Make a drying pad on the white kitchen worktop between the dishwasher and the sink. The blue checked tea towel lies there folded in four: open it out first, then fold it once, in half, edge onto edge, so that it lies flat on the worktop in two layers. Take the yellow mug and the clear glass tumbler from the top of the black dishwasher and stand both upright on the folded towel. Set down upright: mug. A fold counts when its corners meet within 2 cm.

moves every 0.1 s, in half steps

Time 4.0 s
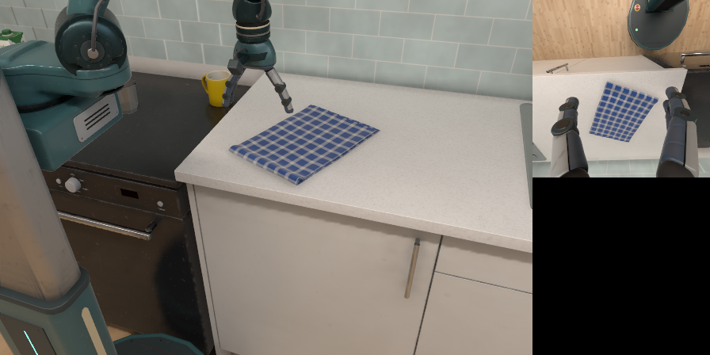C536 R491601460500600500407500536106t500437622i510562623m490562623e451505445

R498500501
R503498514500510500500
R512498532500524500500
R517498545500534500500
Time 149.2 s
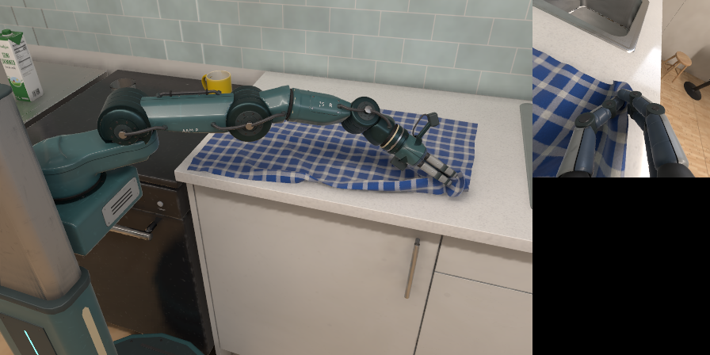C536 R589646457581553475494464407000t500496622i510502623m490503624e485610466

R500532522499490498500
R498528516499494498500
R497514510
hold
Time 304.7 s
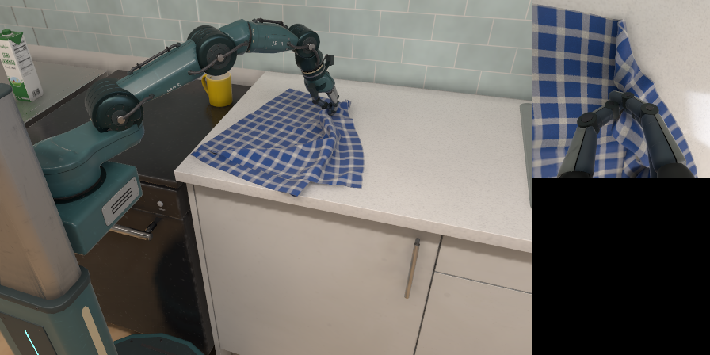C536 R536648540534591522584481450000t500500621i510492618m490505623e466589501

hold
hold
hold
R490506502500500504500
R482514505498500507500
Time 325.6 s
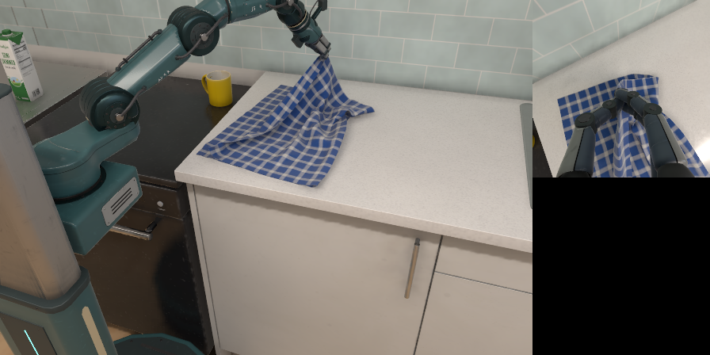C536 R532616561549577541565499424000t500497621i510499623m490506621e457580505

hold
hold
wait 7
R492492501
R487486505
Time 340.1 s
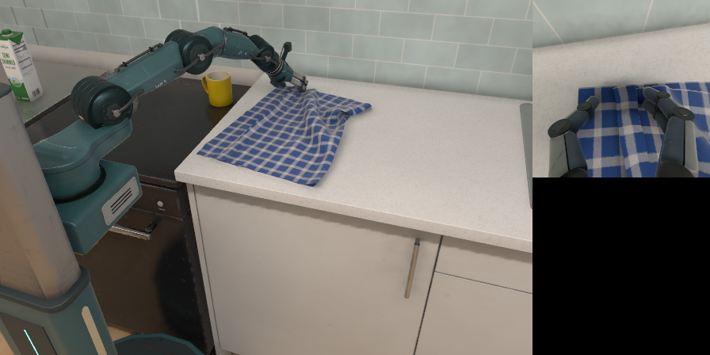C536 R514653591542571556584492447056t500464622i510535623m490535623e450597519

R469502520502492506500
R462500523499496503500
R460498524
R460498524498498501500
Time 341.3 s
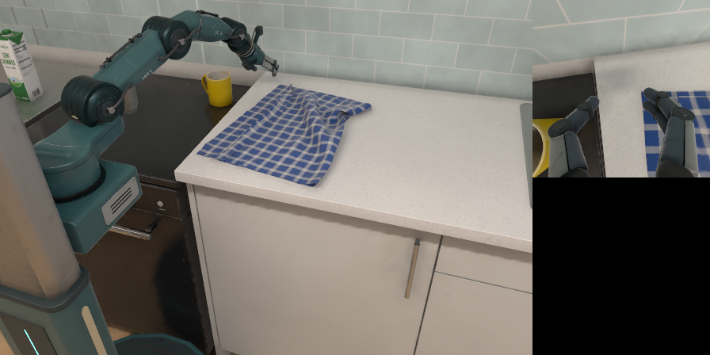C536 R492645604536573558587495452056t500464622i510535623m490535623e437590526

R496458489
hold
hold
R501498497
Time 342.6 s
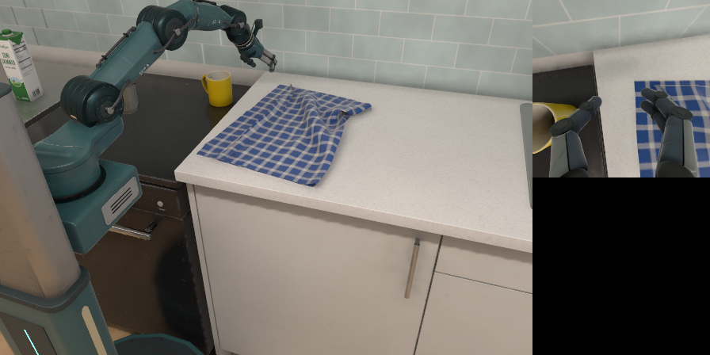C536 R490638596532580551588495452048t500468622i510531623m490531623e437583523

R493486421471502520500t500505500i500495500m500495500
R493488419469502520500t500507499i500495499m500494499
R493488419467502521500t500503500i500497500m500497500
R493488419467502521500t500508499i500494499m500493499
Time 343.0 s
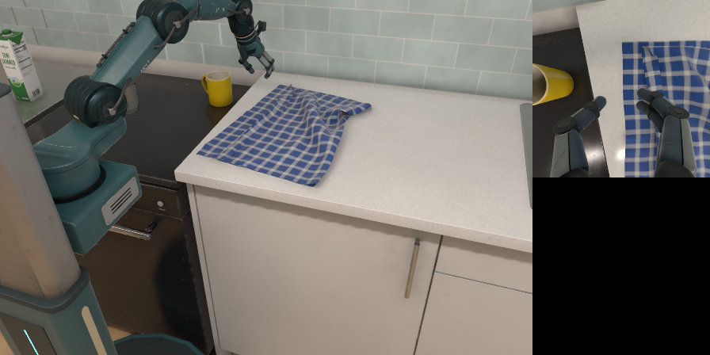C536 R489636579520593531588497452038t500474622i510526623m490526623e439578518

R493488419467500521500t500499500i500500501m500501500
R490490418469500520500
R489490416469502520500t500496501
R485492410472502517500i500501500
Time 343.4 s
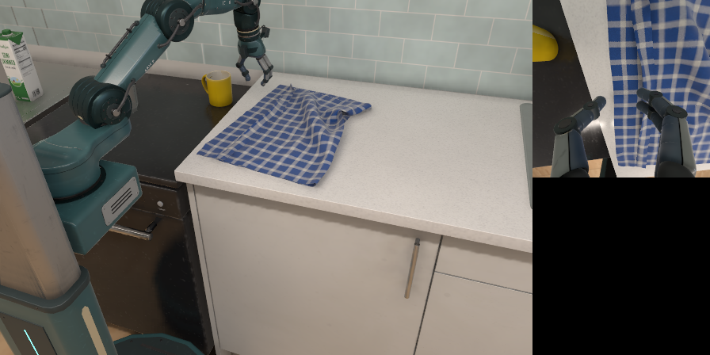C536 R486634562507599510587499451039t500473622i510526623m490526623e442576515

R482496402476500516500
R473498397485500510500
R469502396491502504500
R463504398
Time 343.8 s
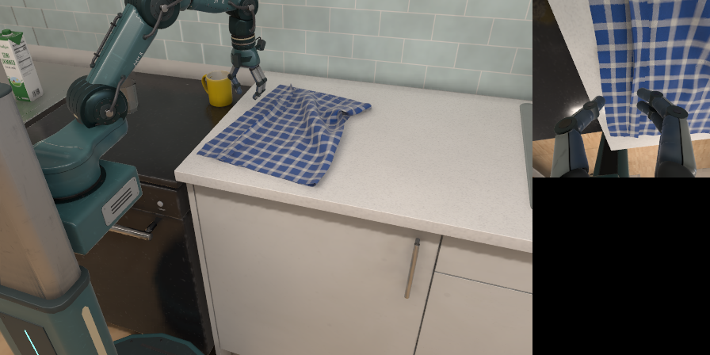C536 R481634540501600501587499451040t500472622i510527623m490527623e437565506

R464506400
R466506400
R466506400
R466508400
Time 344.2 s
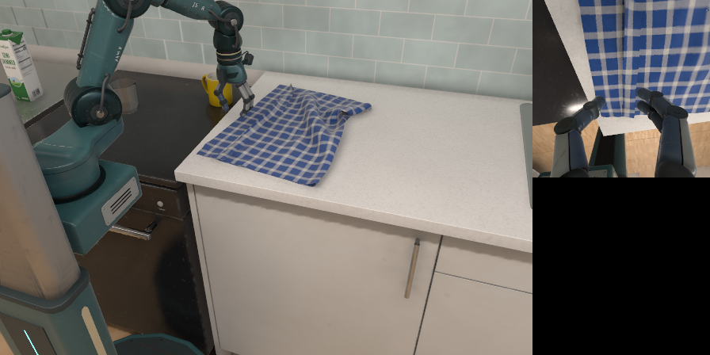C536 R473636519502600501587499451040t500472622i510527623m490527623e428556495

R466510401497502499500
R470514411
R473520425
R483530451
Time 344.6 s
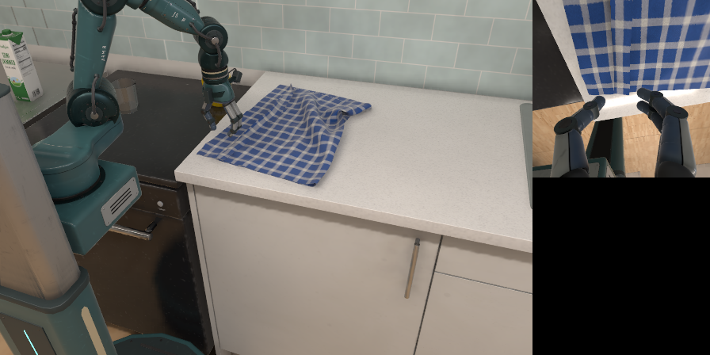C536 R467639504502600500587498450040t500472622i510527623m490527623e420551487

R493536477
R499524492
hold
R501500497
hold
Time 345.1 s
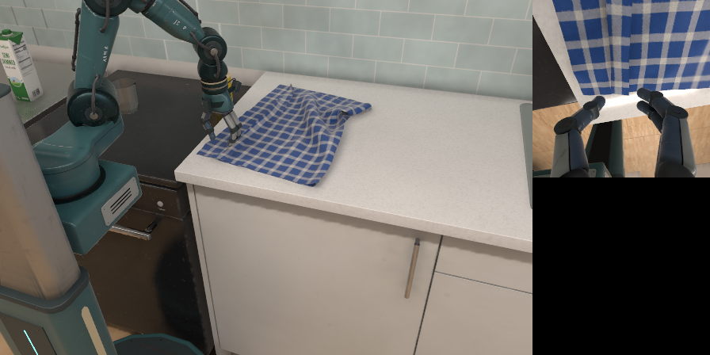C536 R467644501502600500587498450040t500472622i510527623m490527623e422552486

R499502498t500496500i500504500m500504500
R494516502t500492500i500508500m500508500
R491532504
R491538504
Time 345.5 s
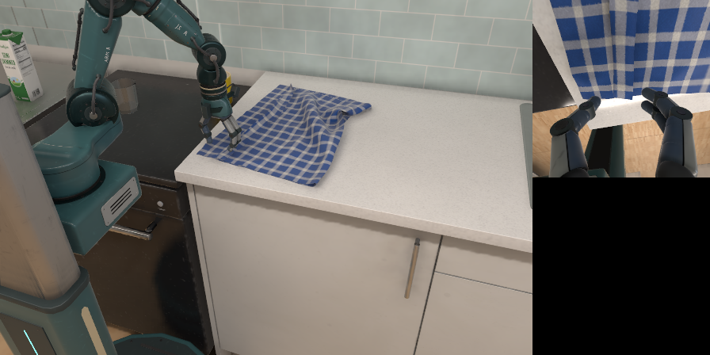C536 R465648502502600499587498450053t500465622i510533623m490533623e424553488

R493538503
R496530501
R497520499
R499510498500500500500
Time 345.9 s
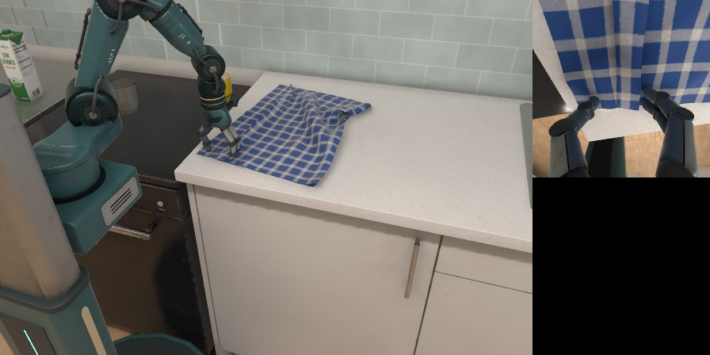C536 R464654502502600499587498450055t500464622i510534623m490534623e427555489

hold
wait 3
R499500498
R499502498
hold
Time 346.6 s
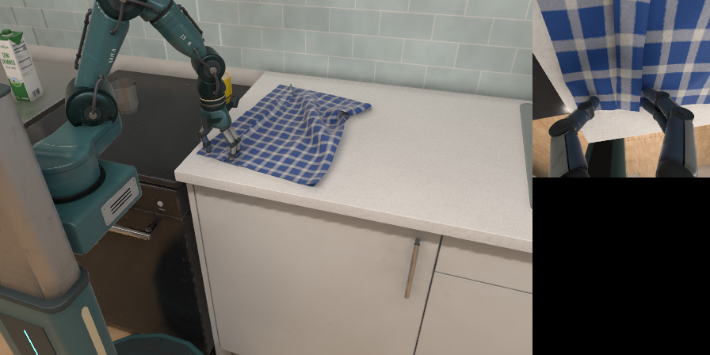C536 R464655502502600499587498450055t500464622i510534623m490535623e427555490

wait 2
Rt500505500i500495500m500495500
hold
Rt500505500i500495500m500495500
Rt500505500i500495500m500495500
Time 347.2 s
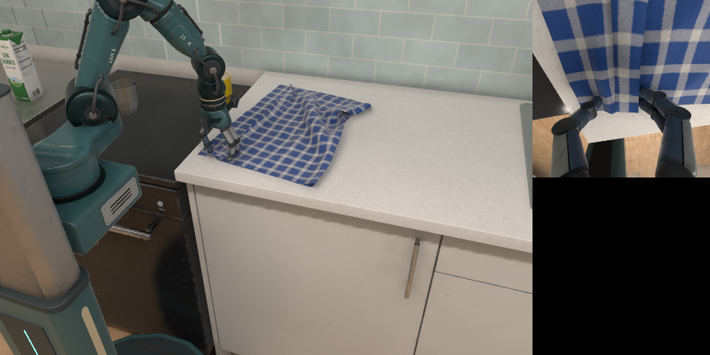C536 R464655502502600499587498450046t500469622i510530623m490530623e427555490

Rt500505500i500495500m500495500
Rt500505500i500495500m500495500
Rt500505500i500495500m500495500
Rt500505500i500495500m500495500
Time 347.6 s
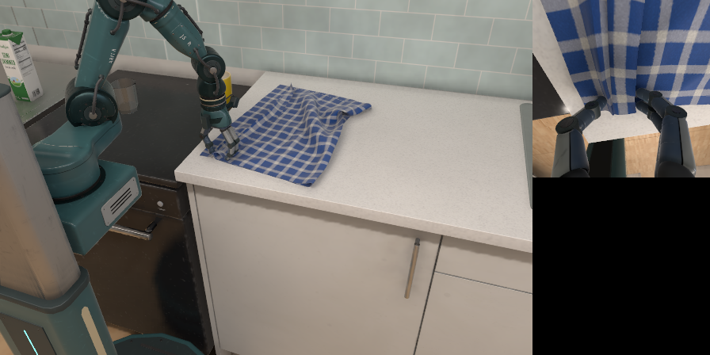C536 R464655502502600499587498450036t500475622i510525623m490525623e427555490

Rt500506500i500495500m500495500
Rt500506500i500494500m500495500
Rt500506500i500494500m500495500
Rt500506500i500494500m500495500
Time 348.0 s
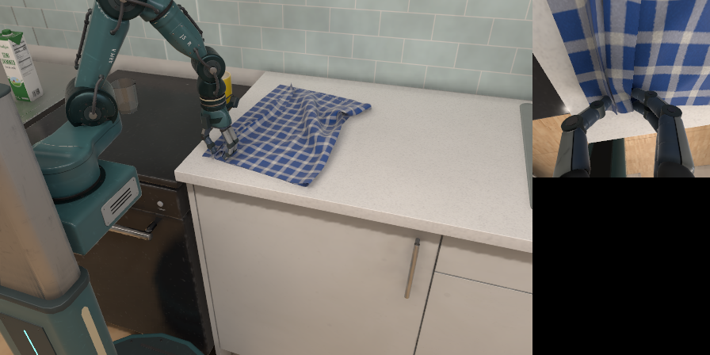C536 R464655502502600499587498450023t500482622i510519624m490520623e427555490

Rt500506500i500494500m500495500
Rt500506500i500494500m500495500
Rt500506499i500494499m500495500
Rt500506499i500494499m500495500
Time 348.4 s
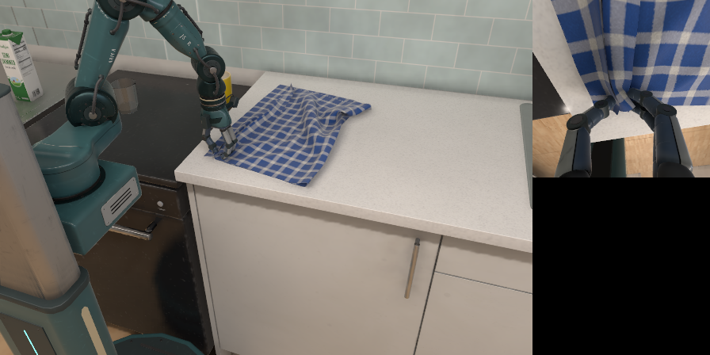C536 R464655503502600499587498450014t500486623i510514624m490515623e427555490

Rt500506499i500494499m500495500
Rt500506500i500494500m500495500
Rt500506500i500494500m500494500
Rt500501499i500494499
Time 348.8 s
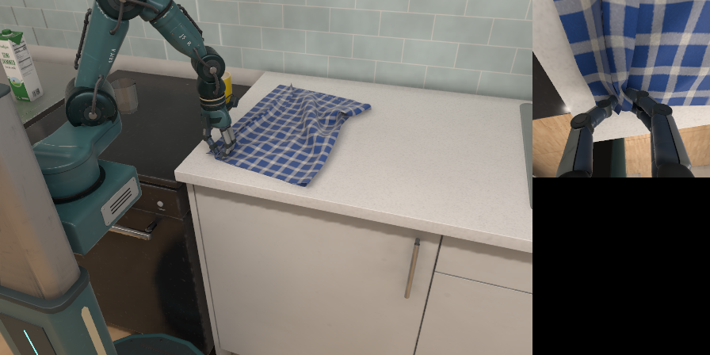C536 R464655503502600499587498450007t500489624i510510624m490511624e427555490

Ri500493499m500494499
Ri500493499m500493499
Rt500502499i500494499m500493499
Rt500502499i500493499m500493499
Ri500493499m500493499
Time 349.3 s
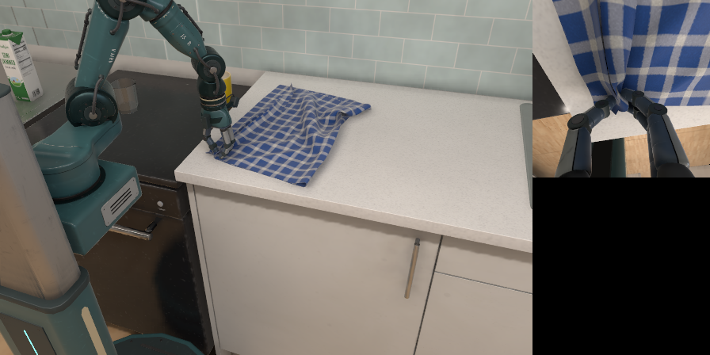C536 R464655502502600499587498450005t500486623i510505624m490507624e427555490

Rt500504499i500498499m500497499
Rt500515494i500491495m500490495
Rt500525487i500483490m500482490
Rt500531481i500479487m500477486
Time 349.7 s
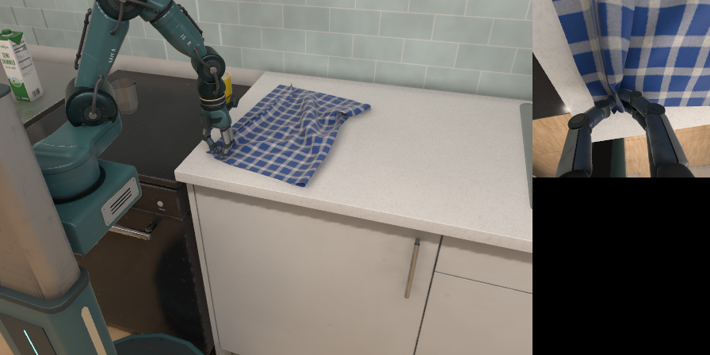C536 R464655502502600499587498450001t500488623i510502623m490505623e427555490

Rt500529482
Rm500481488
Rm500481489
hold
Rt500527483
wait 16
Rt500524485i500483490m500484491
Rt500512493i500495496m500496497
Rt500497499i500510500m500510501
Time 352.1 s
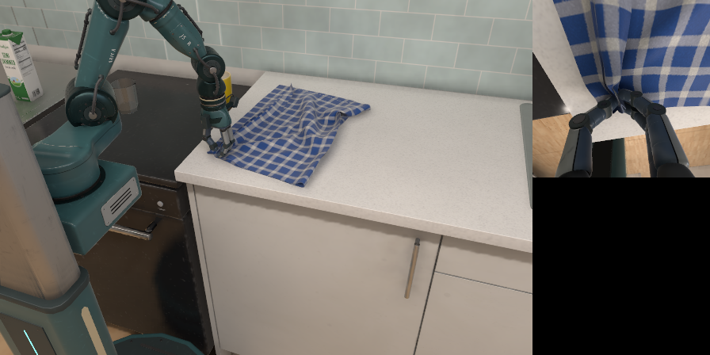C536 R464655503502600499587498450000t500490622i510503622m490504622e427555490

Rt500491500i500515501m500515501
Rt500489501i500516501m500516501
hold
Rt500497500m500508500
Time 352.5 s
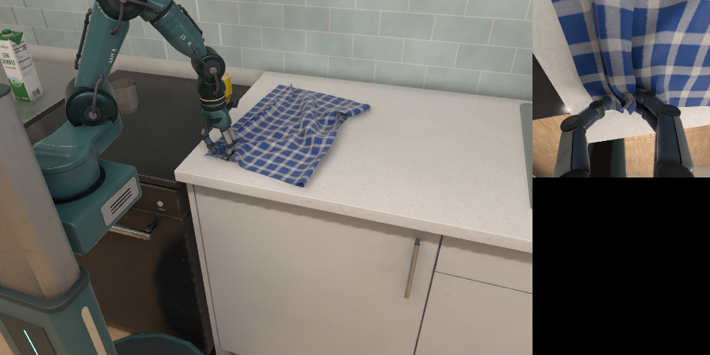C536 R464655502502600499587498450024t500480622i510519623m490519623e427555490

hold
R500500500t500501500i500499500m500502500
R496500501t500506498i500495499m500495499
R494500502t500513496i500490497m500489498
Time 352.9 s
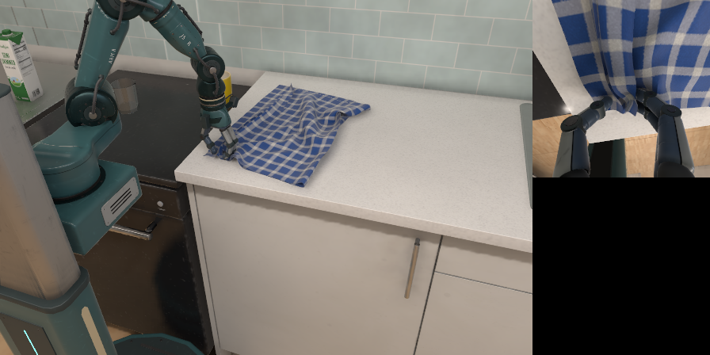C536 R464655503502600499587498450020t500483621i510517622m490519622e427555490

R494500500t500517493i500486495m500485496
R494498500t500495502i500503501m500501501
R494498502
R494500502t500487505m500508503
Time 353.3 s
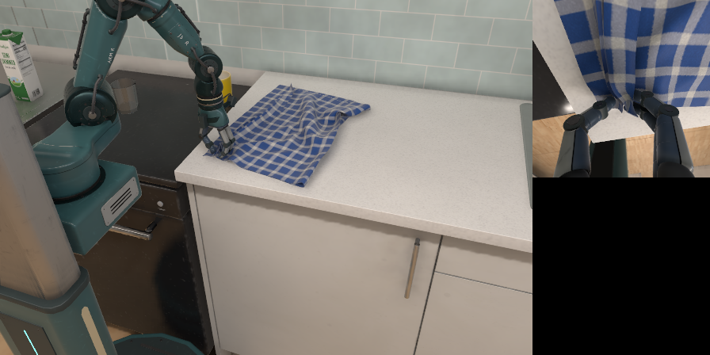C536 R462655504502600499587498450018t500484621i510516622m490516622e426555490

R494500502t500495501m500503501
R494500502
R493500503m500501500
hold
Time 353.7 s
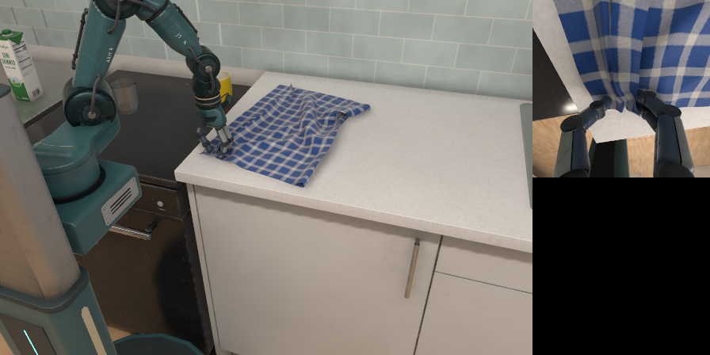C536 R461655505502600499587498450023t500481622i510518623m490518623e425555491

R497500499
hold
hold
R501500497499500498500t500495500i500505500m500505500
R499502498498500494500t500489500i500512500m500513500
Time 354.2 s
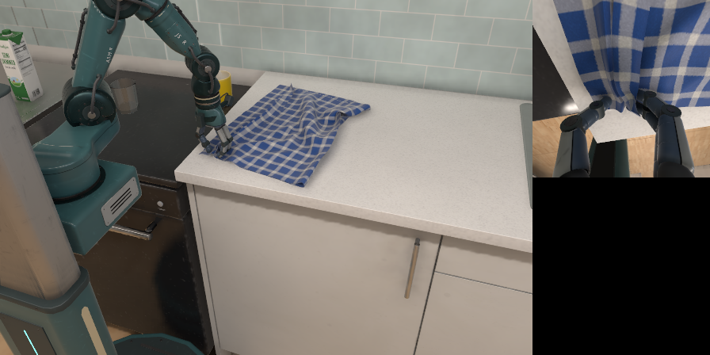C536 R461655505503600499587497450025t500480622i510519623m490519623e425555491

R497502499i500514500m500514500
R496502500t500491501i500511500m500512500
R496502500t500493501i500503500m500504500
R494502502t500494501i500499500m500499500
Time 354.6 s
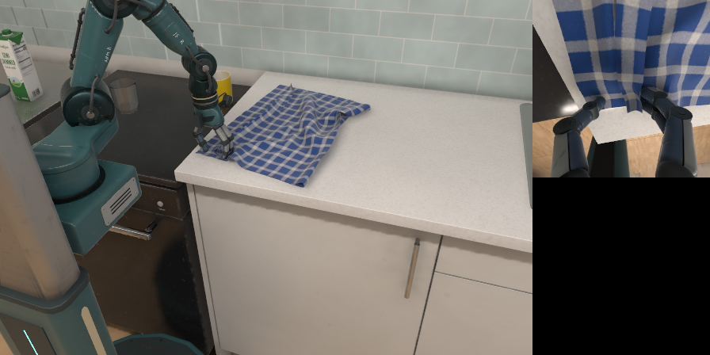C536 R460655505505600498587495450045t500472622i510532623m490532623e424554491

R494502502t500498501i500499500m500499500
R494502502t500505500i500497500m500497500
R494502500t500510498i500494499m500494499
R496502500t500511498i500492499m500492499
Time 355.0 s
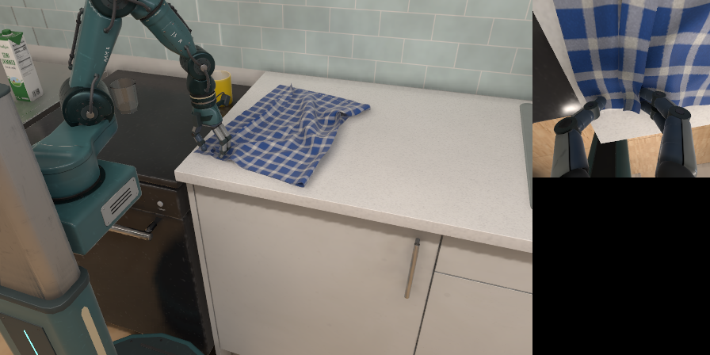C536 R459655506504600498587495450039t500475621i510528623m490529623e423554491

Rt500507499
hold
Rt500500501
R499500498i500499501m500499501
Rt500499501i500500501
hold
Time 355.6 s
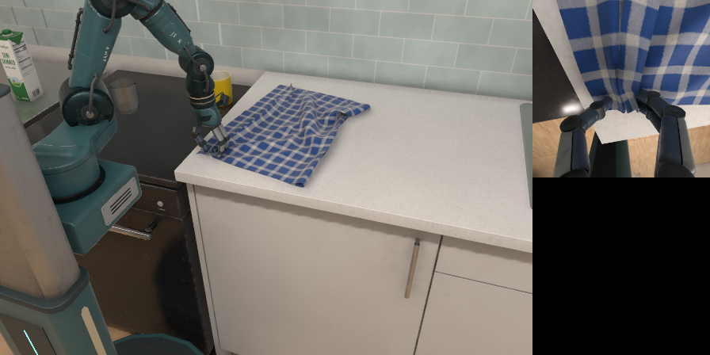C536 R459655506505600498587495450027t500482621i510523623m490524623e423554491

R501500497499500498500
R501500497496500489500t500498501
R499500496492500479500t500496501m500499500
R496500500494500483500t500495501i500499500
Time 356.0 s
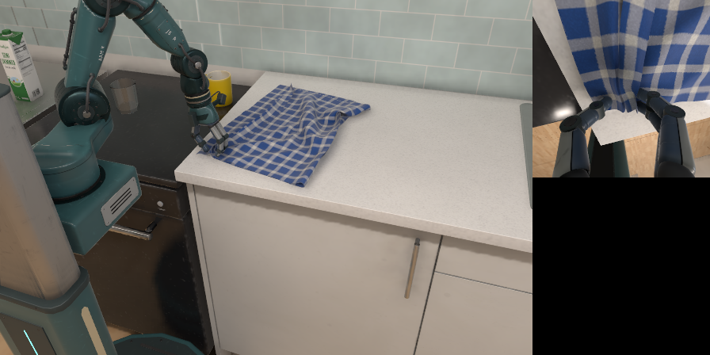C536 R459655506512599495586487450027t500481621i510523623m490523623e419554492

R493502503496500491500m500499500
R491502504t500494501
R489502504499500496500t500493502
R487502505t500493502
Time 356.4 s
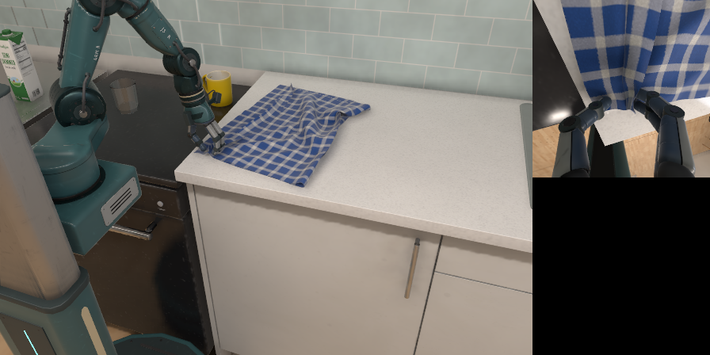C536 R457654507517598494585482451027t500481621i510522623m490522623e416554493

R487502505t500492502
hold
R497504499t500492502
Rt500492502
Rt500491502
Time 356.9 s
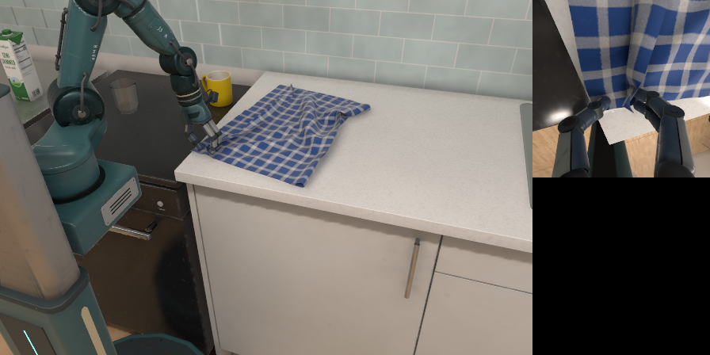C536 R455654508517598494585482451029t500479621i510522623m490522623e414553493

Rt500491503
Rt500490503
R501504497
R505504496501500508500
R508504493504500516500t500490502
R512502491508500521500
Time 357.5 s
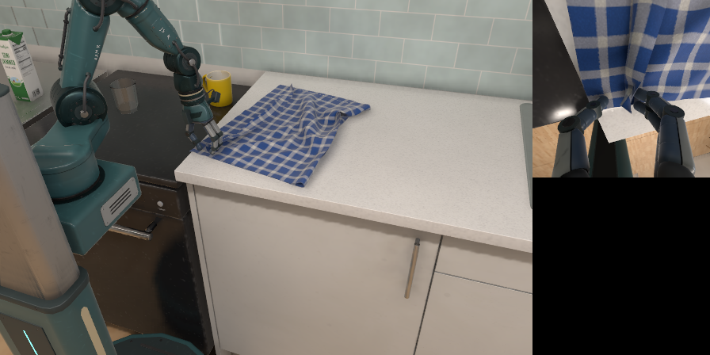C536 R455654507514599495586486450031t500476623i510522623m490522623e417553493

R510500492508500521500
R507500495t500496500
R503500497501500504500t500501499i500499500m500499500
Rt500512497i500495499m500495499
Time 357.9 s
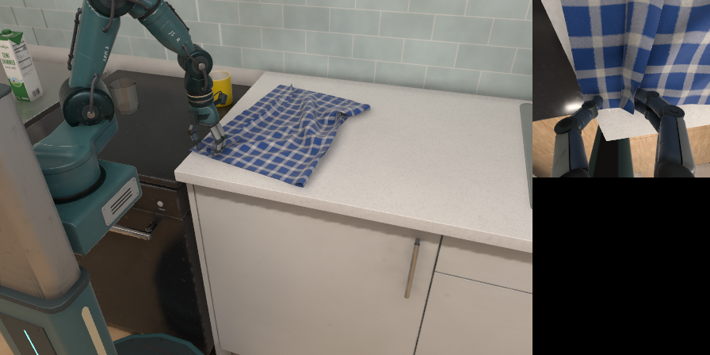C536 R457654507503600498587497450038t500469623i510522623m490522623e422554491

Rt500520494i500489497m500489497
Rt500524491i500484495m500484495
Rt500497501i500505501m500504501
Rt500497504i500500503m500501503
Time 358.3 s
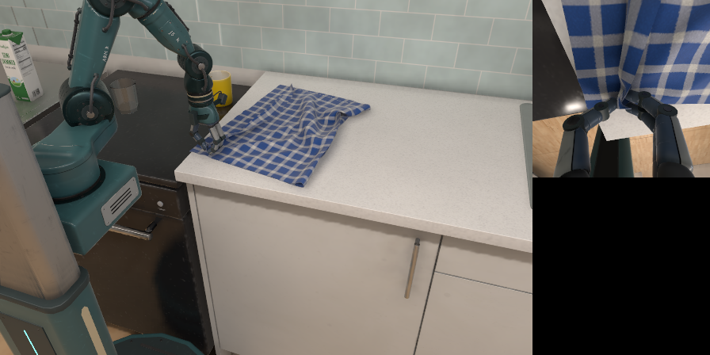C536 R457654507503600499587497450008t500489618i510511620m490511620e422554491

Rt500496505m500501503
Ri500497501m500497501
Rt500504500i500495500m500495500
Rt500506500i500494500m500495500
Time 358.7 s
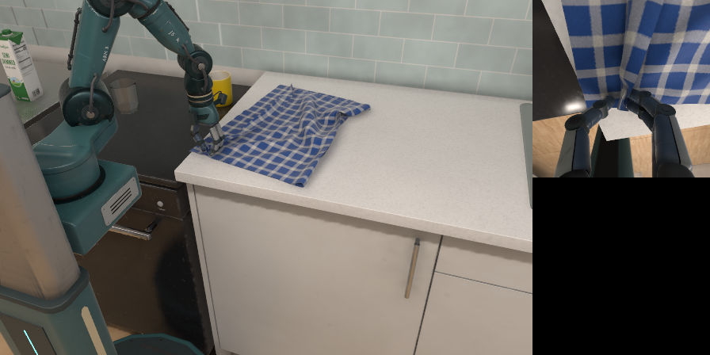C536 R457654507503600499587497450013t500485622i510513623m490513623e422554491

Rt500506500i500494500m500495500
Rt500505500i500494500m500495500
Rt500506500i500494500m500494500
Rt500506500i500494500m500494500
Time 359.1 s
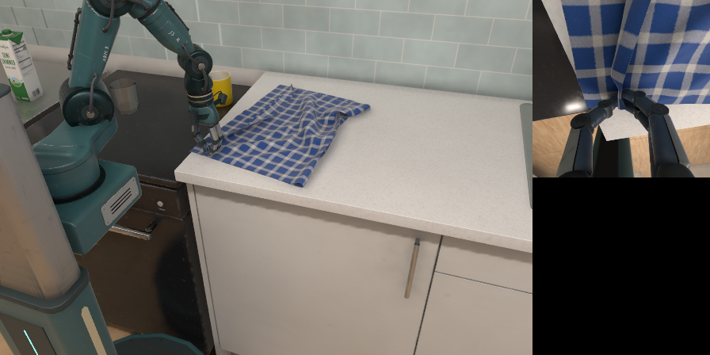C536 R457654507503600499587497450002t500491623i510506624m490508624e422554491

Rt500506499i500493499m500493499
Rt500502499i500493499m500492499
Rt500508497i500493497m500492497
Rt500520490i500485492m500484492
Rt500529482i500478487m500477487
